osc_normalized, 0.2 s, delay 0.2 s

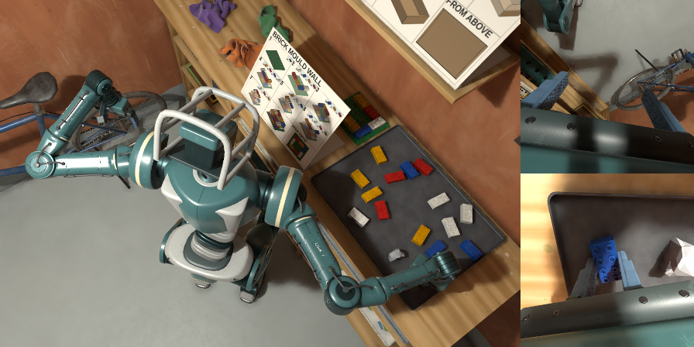R -18 -683 24, 1 0 -100, 42 91 0, 31. L 200 424 117, 0 0 -100, 0 100 0, 110. Base. Camera -392 -274 1320, 40 13 -91, 29 -96 0

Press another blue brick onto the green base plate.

[0.008, 0.005, 0.203, 0.000, 0.000, 0.000, 0.59, 0.000, 0.000, 0.000, 0.000, 0.000, 0.000, -1.00, 0.000, 0.000, 0.000]
